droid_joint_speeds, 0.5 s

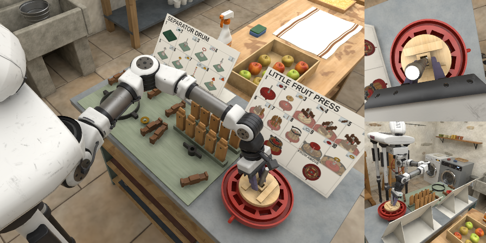R joints -19 98 95 103 80 60 10, 667 -355 105, -1 -40 -92, -100 3 -1, 32. Torso joints 682. Base. Camera 157 -489 931, 48 45 -75, 70 -71 2

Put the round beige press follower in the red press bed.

[0.00, -0.03, 0.04, 0.01, 0.04, -0.03, -0.01, 1.00, 0.000, 0.000, 0.000, 0.000]
